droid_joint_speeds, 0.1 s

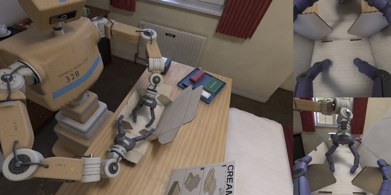R joints 65 41 -76 75 -25 54 139, 462 -91 85, -2 100 -6, 100 2 1, 126, tips 0 -76 143, 0 85 139. L joints 92 13 -98 75 -43 17 159, 466 -36 18, 1 -66 -75, -100 -2 -1, 51, tips 0 34 146, 0 -34 147. Torso joints 381. Base. Camera 644 -485 736, -23 64 -73, 91 41 7

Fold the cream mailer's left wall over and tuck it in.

[0.00, 0.00, 0.00, 0.00, 0.00, 0.00, 0.00, 0.00, 0.000, -0.016, -0.010, 0.000, 0.017, -0.006, 0.00, 0.00, 0.00, 0.00, 0.00, 0.00, 0.00, 0.62, 0.000, 0.000, 0.000, 0.000, 0.000, 0.000, 0.000, 0.000, 0.000, 0.00]
